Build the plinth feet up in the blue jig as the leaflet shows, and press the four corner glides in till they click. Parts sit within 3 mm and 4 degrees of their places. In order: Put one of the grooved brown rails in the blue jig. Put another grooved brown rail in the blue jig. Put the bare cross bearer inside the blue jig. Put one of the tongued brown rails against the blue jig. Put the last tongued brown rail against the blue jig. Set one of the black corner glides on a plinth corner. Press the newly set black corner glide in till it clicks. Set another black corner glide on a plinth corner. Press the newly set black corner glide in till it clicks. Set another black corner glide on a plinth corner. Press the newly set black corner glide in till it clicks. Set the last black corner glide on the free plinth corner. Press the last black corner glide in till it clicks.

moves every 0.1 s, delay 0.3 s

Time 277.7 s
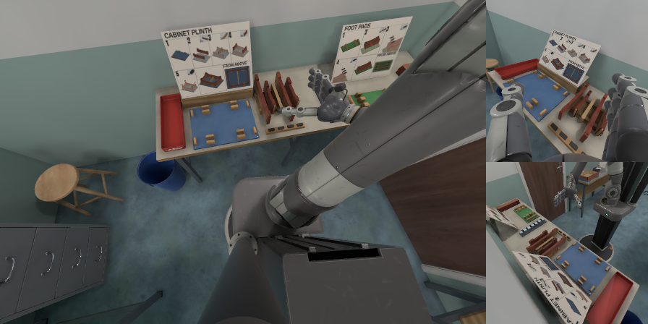C568 R553622365432525569569487572152t500408676i530590678m500590678r470590678e556523286

hold
B495500500
B481500500
B467500500
B460500500
B464500500
B477500500
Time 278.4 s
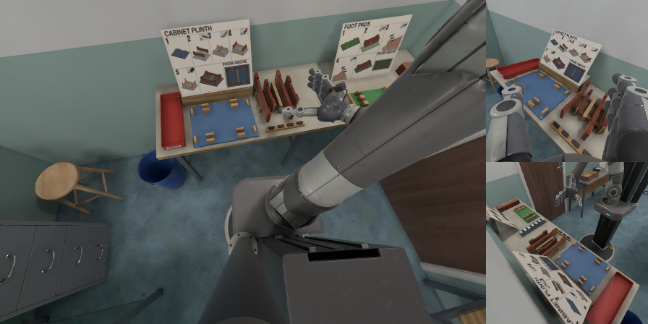C568 R553622365432525569569487572152t500408676i530590678m500590678r470590678e556523285

hold
hold
hold
hold
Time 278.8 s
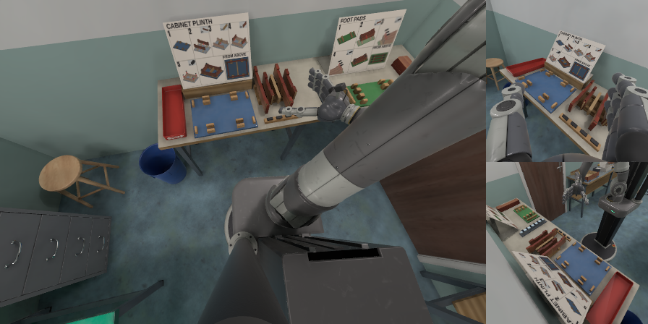C568 R553622365433525570569487571152t500408676i530590678m500590678r470590678e556523286

hold
hold
R497504507497502498500t500503500i500497500m500497500r500497500
R494509515494505495500t500511500i500489500m500489500r500489500
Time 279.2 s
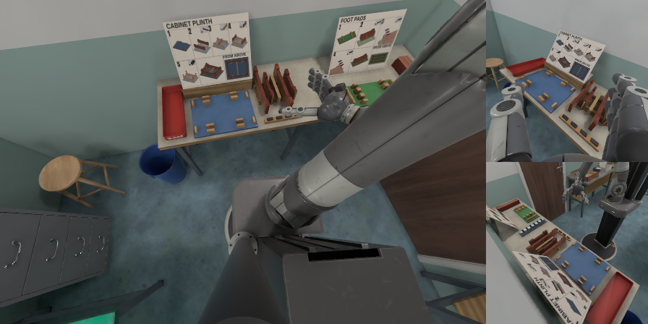C568 R553622365432525569569487572152t500408676i530590678m500590678r470590678e556523286

R490513523491507493500t500511500i500489500m500489500r500489500
R488516528488509491500t500510499i500490499m500490499r500490499
R488517531487510490500t500508499i500490499m500490499r500490499
R488517531487511490500t500507500i500489500m500489500r500489500
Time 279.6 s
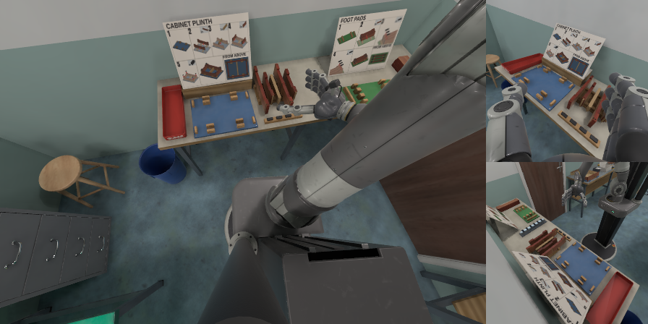C568 R551626371438534571572489568140t500417677i530580679m500580679r470580679e552522285

R488518531487511490500t500506500i500488500m500488500r500488500
R488518530487511489500t500507500i500488500m500488500r500488500
R488518531487511489500t500508500i500488500m500488500r500488500
R488517531487510490500t500508499i500488500m500488500r500488500
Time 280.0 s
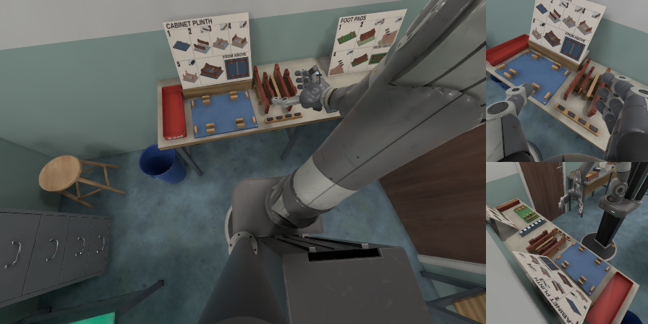C568 R545635386457558568581492558115t500426676i530565678m500565678r470565678e545521284

R489515528489509491500t500509499i500488500m500488500r500488500
R491513525491508492500t500510500i500488500m500488500r500488500
R491511522492508492500t500511500i500488500m500488500r500488500
R492511521492507493500t500511500i500488500m500488500r500488500e487505520
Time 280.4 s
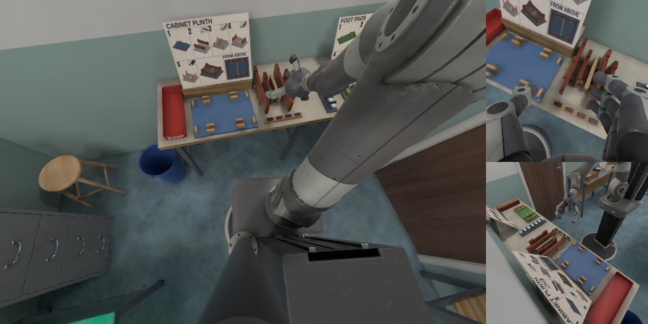C568 R541642397472574562586491550094t500435676i530552678m500552678r470552678e543521289

R493511519493506494500t500511500i500488500m500488500r500488500
R492511520493506493500t500511500i500488500m500488500r500488500
R492511520492506493500t500512500i500488500m500488500r500488500
R492512521492506494500t500512500i500489500m500489500r500489500e475511526
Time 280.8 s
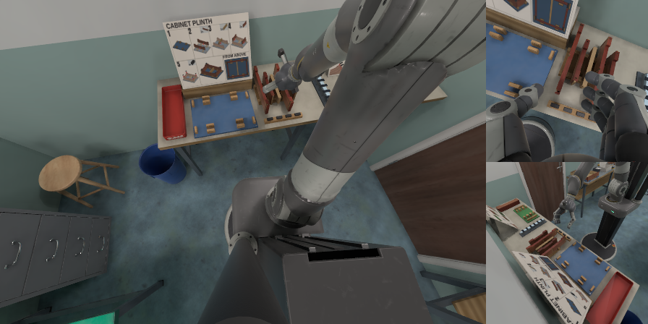C568 R537647407487584553590488541064t500448676i530535678m500535678r470535678e539524298

R492512521492507494500t500512500i500495500m500495500r500495500e474513528
R491514524491508492500t500512500i500496500m500496500r500496500e468518532
R489517529489509491500t500512500e459527537
R487519532488509491500i500499500m500499500r500499500
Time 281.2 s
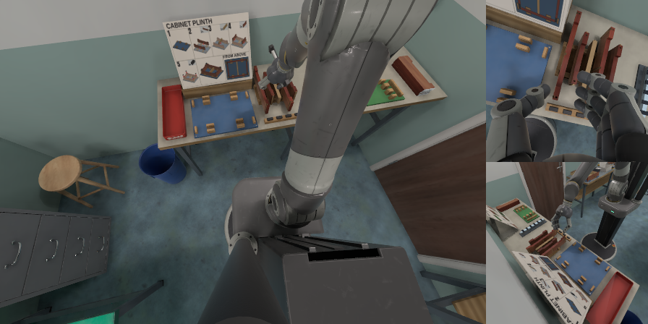C568 R534652415498590544592485536041t500460676i530525678m500525678r470525678e528529310

R487519533488510490500t500506498i500496499m500496499r500496499
R489518531488510490500t500503500i500499500m500499500r500499500
R489517528488509490500t500504499i500498500m500498500r500498500
R491517525489508491500t500501500i500501500m500501500r500501500
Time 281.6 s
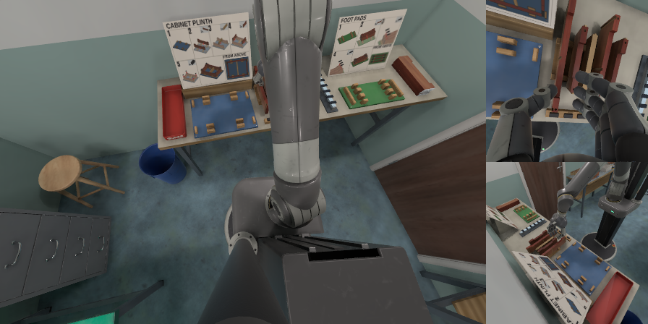C568 R528660430517596524594477525026t500472675i530522678m500522678r470522678e511543328

R491518521492506493500t500502500i500499500m500499500r500499500
R494519516495504496500t500507498i500497499m500497499r500497499
R496520510498502499500t500500501i500501500m500501500r500501500
R499516505t500500501
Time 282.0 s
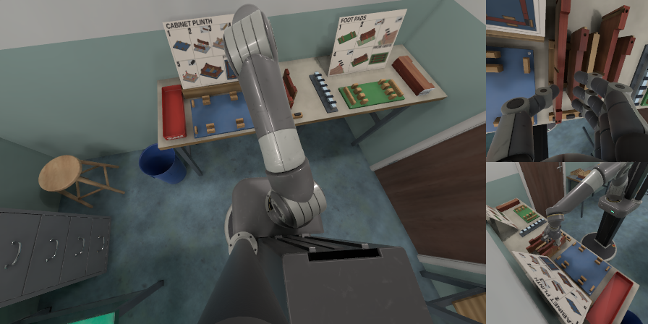C568 R525666440530595507593470519024t500474675i530521678m500521678r470521678e502566344

R500508502
hold
hold
R501511502500500500500
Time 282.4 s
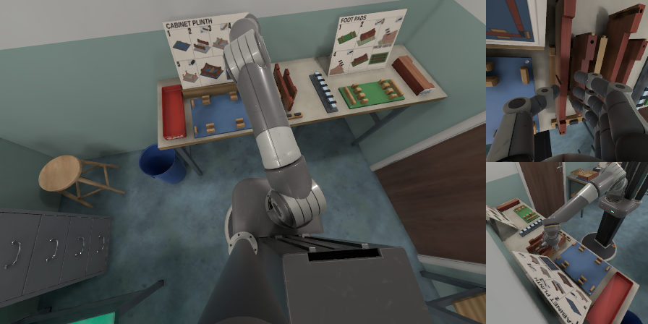C568 R524673443531595505593469518023t500475676i530522678m500522678r470522678e501573348

R502522503
R502525503500501499500
R501519501t500504500i500497500m500497500r500497500
R500511499t500505500i500496500m500496500r500496500
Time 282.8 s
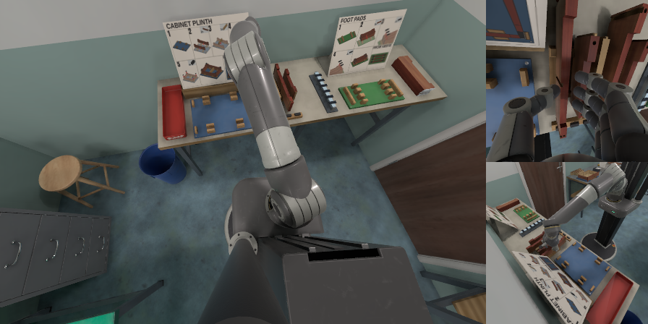C568 R524679444531595504593469518024t500475676i530522678m500522678r470522678e502576350

Rt500505500i500496500m500496500r500496500
R500500500t500505500i500496500m500496500r500496500
Rt500500499i500496500m500495500r500499500
Rt500506498i500498499m500498499r500498499
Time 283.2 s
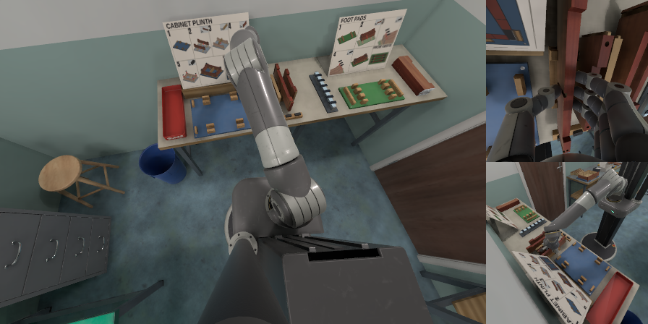C568 R524683444532595504593468517017t500479676i530519678m500519678r470519678e501579351

Rt500516493i500494497m500494497r500493497
R500499500t500525489i500489496m500490496r500488496
R500492500t500526488i500488495m500488495r500487495
R500482500i500487495m500487495
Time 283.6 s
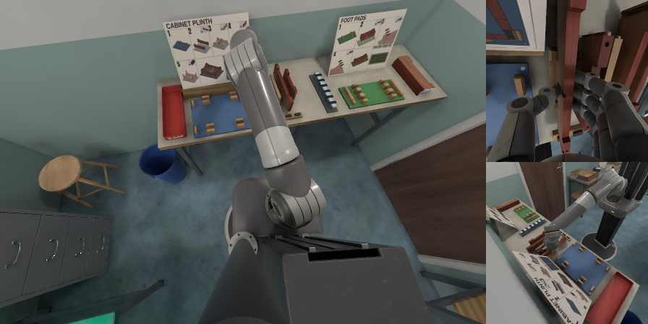C568 R524683444531595505593468517014t500480676i530517678m500517678r470518678e501579351

R500471500r500487495
R500464499
R500462500
R500465500
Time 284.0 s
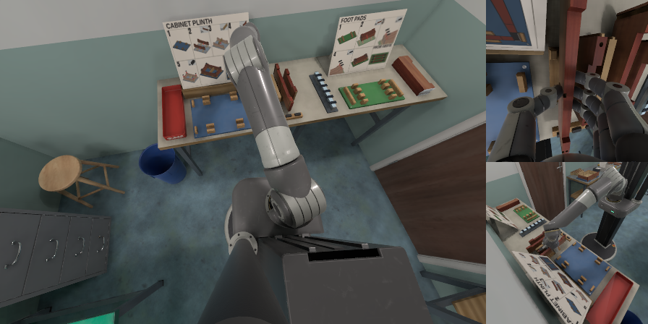C568 R524677444531595505593468517012t500482675i530517677m500517677r470517677e501576350

R501474500
R501483500
R500492500
hold
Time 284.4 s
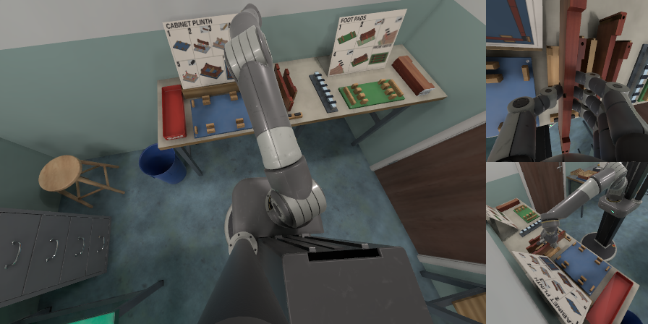C568 R524662444531595505593468517012t500482675i530517677m500517677r470517677e502569347

hold
R496500495500504500500
R490500488500509501500
R484500482501513501500
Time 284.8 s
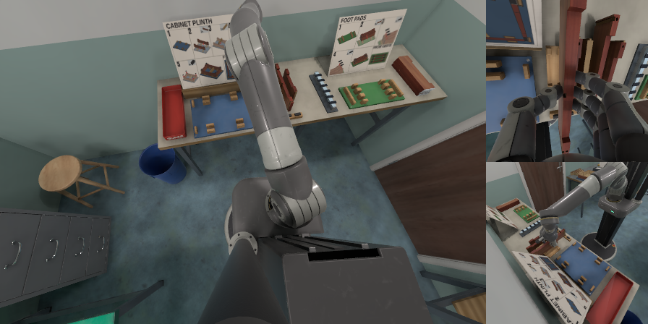C568 R524660444531595505593468517012t500482675i530517677m500517677r470517677e502569346

R481500478501516501500
R479500476500518501500
R480500476500518500500
R480500476500518500500
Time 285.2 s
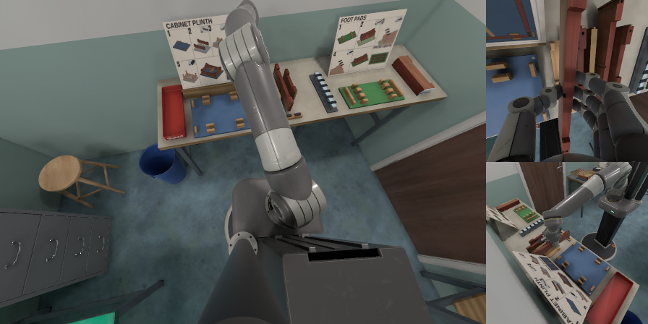C568 R517661437530595500595470499012t500482675i530517677m500517677r470517677e498567343

R479500476500518501500
R480500476500518501500
R481499477500518501500
R480500476500518501500
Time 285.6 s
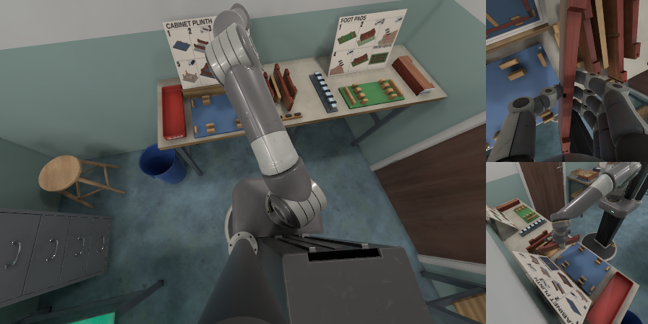C568 R507661425528596492590471469012t500482675i530517677m500517677r470517677e491565338

R481501476500518501500
R480501476500518501500
R480500477500518501500
R480500476500518501500
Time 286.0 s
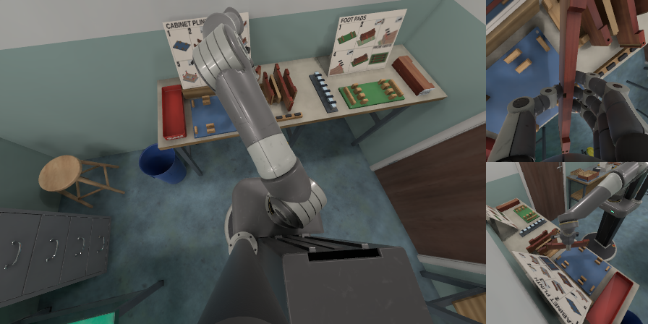C568 R498662416523596485579473445012t500482675i530517677m500517677r470517677e486562332

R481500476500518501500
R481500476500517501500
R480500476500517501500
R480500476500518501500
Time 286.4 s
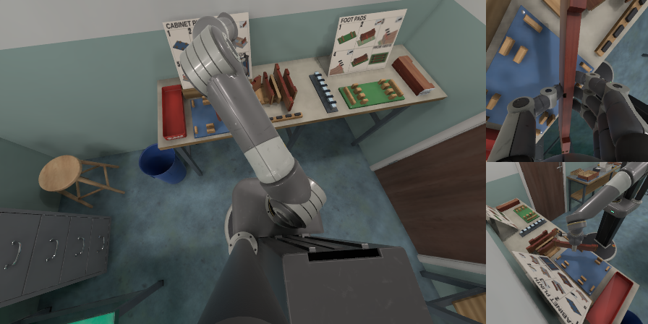C568 R490662407517597481563474427012t500482675i530517677m500517677r470517677e482560326

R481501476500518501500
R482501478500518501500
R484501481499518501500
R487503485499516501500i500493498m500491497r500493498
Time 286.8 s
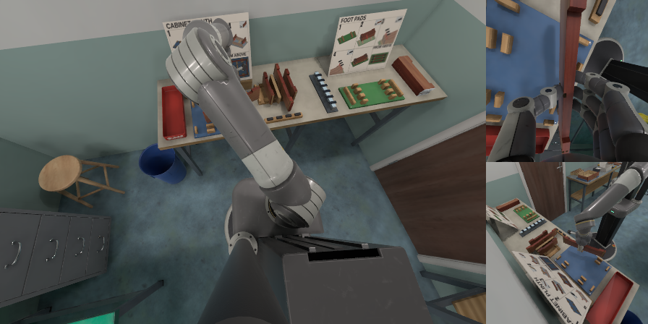C568 R481663397510597478541476412011t500482675i530517677m500517677r470517677e477557319

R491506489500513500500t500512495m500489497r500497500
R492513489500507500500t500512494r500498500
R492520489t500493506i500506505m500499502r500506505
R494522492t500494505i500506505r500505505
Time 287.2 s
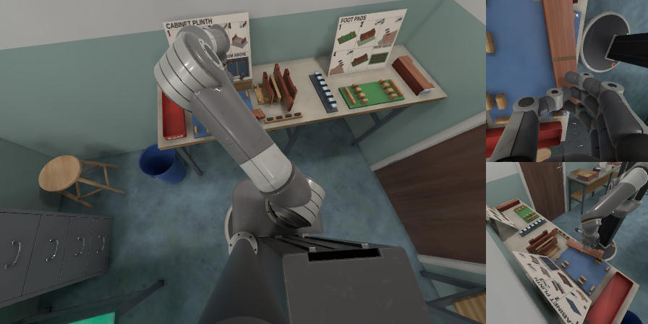C568 R475664390504597476519476405000t500496670i530503673m500513676r470503673e474556314

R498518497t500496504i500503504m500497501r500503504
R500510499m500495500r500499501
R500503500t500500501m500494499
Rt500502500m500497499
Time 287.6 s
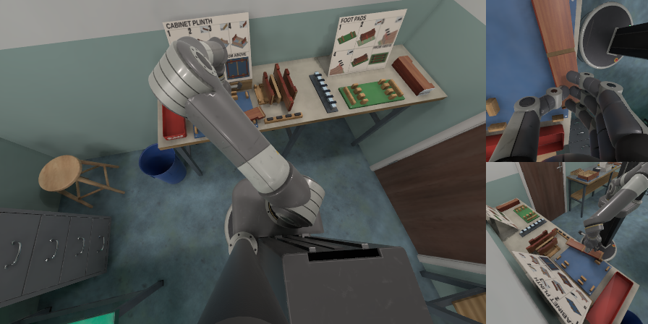C568 R472673387503597476517476405000t500491675i530508678m500513679r470508678e471559314

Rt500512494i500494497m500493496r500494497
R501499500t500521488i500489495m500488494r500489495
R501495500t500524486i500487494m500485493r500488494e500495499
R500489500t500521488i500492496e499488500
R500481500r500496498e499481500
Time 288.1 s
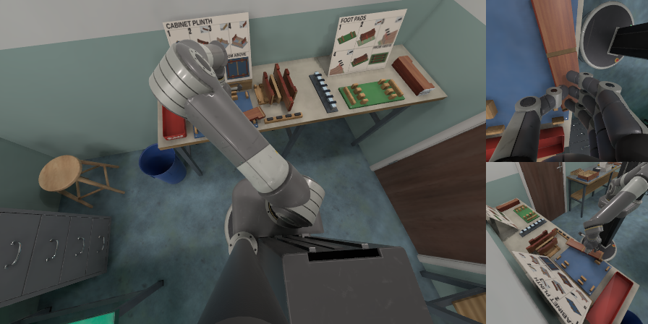C568 R472673387503597476517476405000t500495674i530502675m500513678r470501675e471559314

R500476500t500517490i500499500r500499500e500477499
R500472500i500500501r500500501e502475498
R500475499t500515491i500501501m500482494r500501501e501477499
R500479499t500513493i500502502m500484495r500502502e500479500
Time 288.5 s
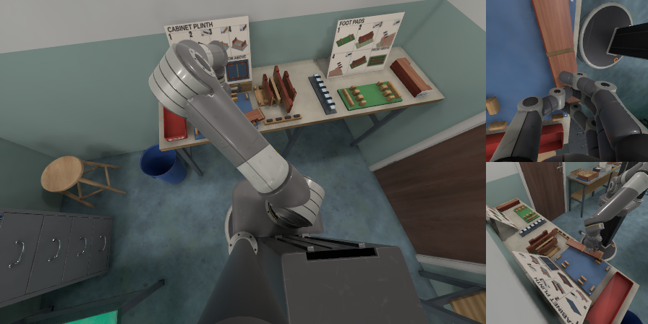C568 R472673387503597476517476405000t500498673i530494672m500515679r470494672e471559314

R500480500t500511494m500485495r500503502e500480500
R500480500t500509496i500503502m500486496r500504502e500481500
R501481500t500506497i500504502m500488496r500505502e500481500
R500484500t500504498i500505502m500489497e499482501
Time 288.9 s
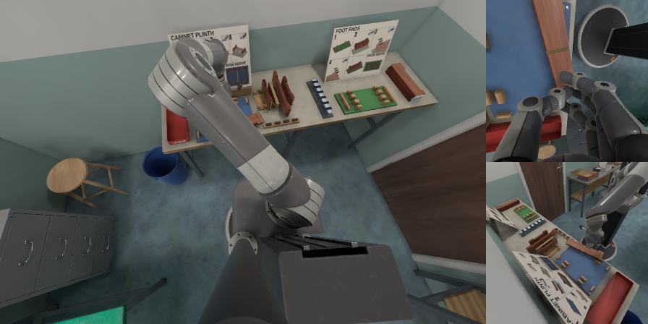C568 R472672387503597476517476405000t500498673i530496674m500515679r470496674e471559314

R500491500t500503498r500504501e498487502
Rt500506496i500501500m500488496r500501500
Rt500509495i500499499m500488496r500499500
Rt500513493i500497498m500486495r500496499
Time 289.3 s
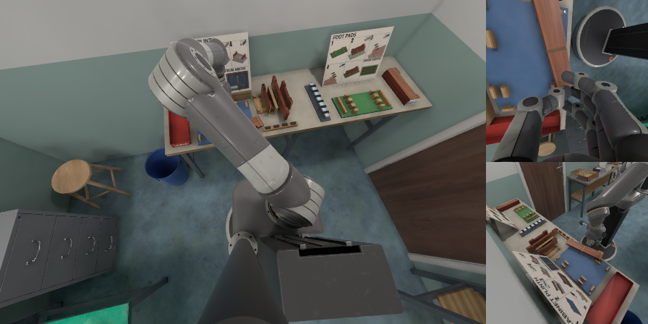C568 R472674387503597476517476405000t500496674i530501676m500514679r470500675e471559314

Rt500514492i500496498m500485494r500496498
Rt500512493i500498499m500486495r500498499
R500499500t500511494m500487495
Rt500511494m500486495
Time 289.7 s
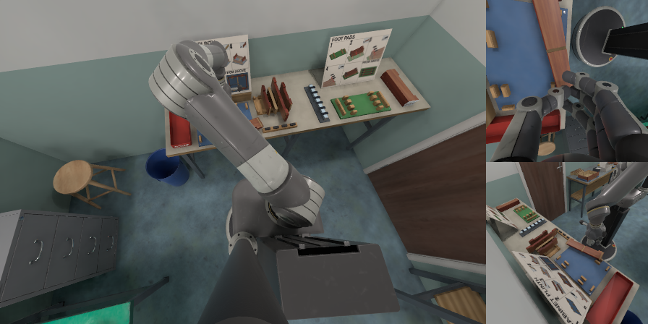C568 R472674387503597476517476405000t500496674i530499675m500513679r470499675e471560314

R500499500500491502500t500505496i500505501m500491496r500505501
R500500500499479505500t500490500i500517503m500502498r500517503
R501500501499467507500t500482502i500526504m500509499r500521503
R501500500498457510500t500480502i500523503m500511499r500519502
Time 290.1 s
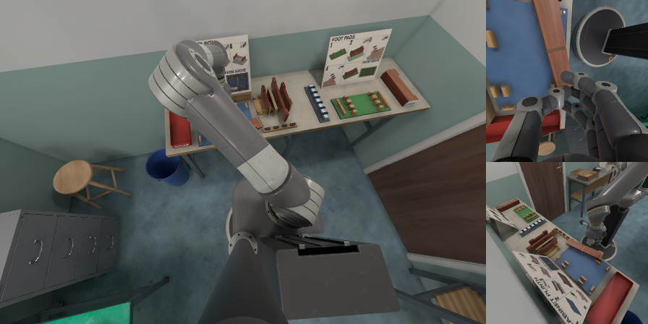C568 R472674387503597476528476407000t500495673i530500674m500513679r470500675e472559314

R500499500498452511500t500482502i500515501m500511500r500516501
R500499500498450511500r500510501
R500499500498449511500
R500500500498450511500
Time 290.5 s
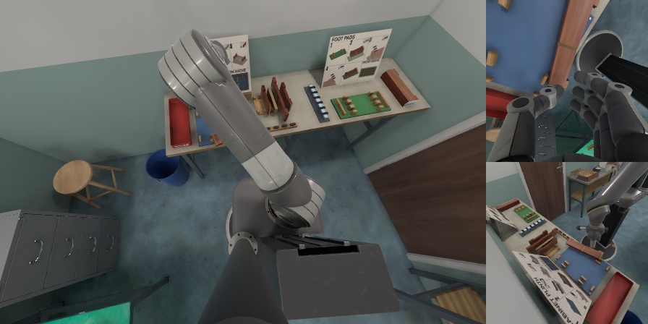C568 R472674386505597476576481438023t500477675i530525678m500523678r470522677e479554318

R500500500498450511500
R500499500497449512500
R500499500497449512500
R501500500498450511500
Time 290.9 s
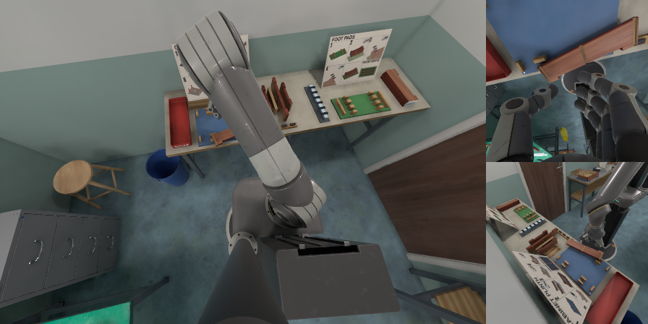C568 R473673384507597478598498521032t500471676i530527678m500527678r470527678e487550322

R501500500498450511500
R500500499498450511500
R500500500498451511500
R500499500497454511500
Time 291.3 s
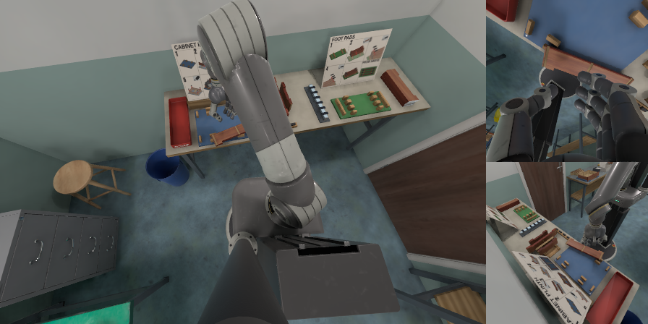C568 R475673384507598479562512578032t500471676i530527678m500527678r470527678e496548325

R500499500498460509500
R501500500499468507500
R502503498502480505500
R504506497506492504500
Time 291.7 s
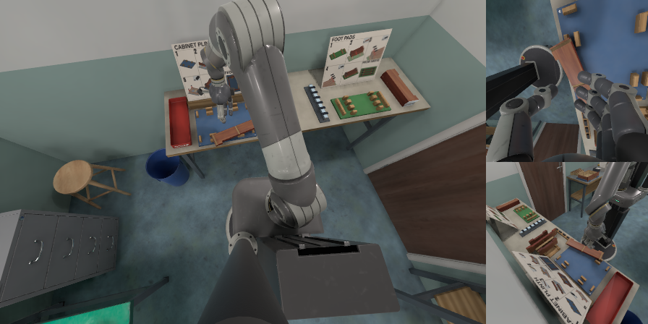C568 R476673385505598481488520597032t500471676i530527678m500527678r470527678e502547328

R506510494511498504500
R508513493515499505500
R509515492517498506500
R509516492518498506500
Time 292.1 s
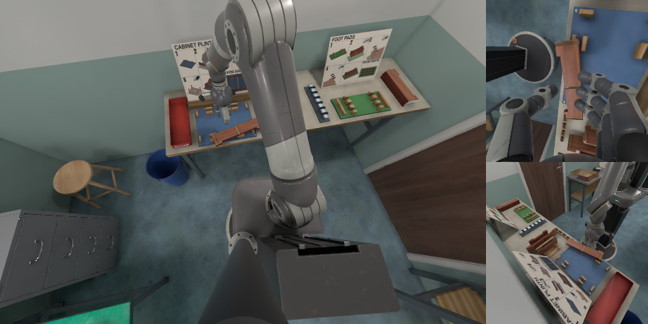C568 R478677383501600493474507596032t500471676i530527678m500527678r470527678e506543326

R509517492518498506500
R509517492517498506500
R509517492517498507500
R510516492517498507500
